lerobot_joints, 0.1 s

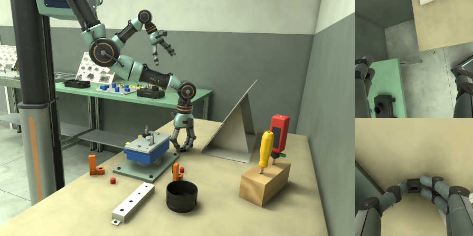R joints 21 0 52 0 -73 -30, 502 -240 17, -1 0 -100, 87 50 -1, 20, tips 0 -19 146, 12 18 147, -12 18 147. L joints 0 12 133 11 -105 53, 463 264 338, 47 0 -88, -63 -70 -33, 126, tips 0 76 145, 12 -74 147, -12 -74 147. Torso joints 937. Base. Camera 342 -1181 418, 14 95 -28, 99 -13 5
{"right_j1.pos": 20.6, "right_j2.pos": 0.2, "right_j3.pos": 51.5, "right_j4.pos": 0.1, "right_j5.pos": -72.6, "right_j6.pos": -30.1, "right_grip.pos": 16, "right_thumb_x.pos": 0.0, "right_thumb_y.pos": -18.5, "right_thumb_z.pos": 146.0, "right_index_x.pos": 11.5, "right_index_y.pos": 17.9, "right_index_z.pos": 146.7, "right_middle_x.pos": -11.5, "right_middle_y.pos": 18.5, "right_middle_z.pos": 146.6, "left_j1.pos": 0.4, "left_j2.pos": 12.2, "left_j3.pos": 133.3, "left_j4.pos": 11.3, "left_j5.pos": -104.7, "left_j6.pos": 53.5, "left_grip.pos": 100, "left_thumb_x.pos": 0.0, "left_thumb_y.pos": 75.5, "left_thumb_z.pos": 145.5, "left_index_x.pos": 11.5, "left_index_y.pos": -74.1, "left_index_z.pos": 146.5, "left_middle_x.pos": -11.5, "left_middle_y.pos": -74.1, "left_middle_z.pos": 146.5, "t1.pos": 937.3, "forward.pos": 0.0, "left.pos": 0.0, "turn_left.pos": 0.0}

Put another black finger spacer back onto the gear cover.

{"right_j1.pos": 20.8, "right_j2.pos": 0.2, "right_j3.pos": 51.1, "right_j4.pos": 0.1, "right_j5.pos": -72.2, "right_j6.pos": -30.2, "right_grip.pos": 3, "right_thumb_x.pos": 0.0, "right_thumb_y.pos": -15.5, "right_thumb_z.pos": 145.0, "right_index_x.pos": 11.5, "right_index_y.pos": 15.9, "right_index_z.pos": 146.7, "right_middle_x.pos": -11.5, "right_middle_y.pos": 17.5, "right_middle_z.pos": 146.6, "left_j1.pos": 0.5, "left_j2.pos": 12.1, "left_j3.pos": 133.2, "left_j4.pos": 11.2, "left_j5.pos": -104.8, "left_j6.pos": 53.4, "left_grip.pos": 100, "left_thumb_x.pos": 0.0, "left_thumb_y.pos": 75.2, "left_thumb_z.pos": 145.4, "left_index_x.pos": 11.5, "left_index_y.pos": -74.1, "left_index_z.pos": 146.5, "left_middle_x.pos": -11.5, "left_middle_y.pos": -74.1, "left_middle_z.pos": 146.5, "t1.pos": 937.2, "forward.pos": 0.0, "left.pos": 0.0, "turn_left.pos": 0.0}
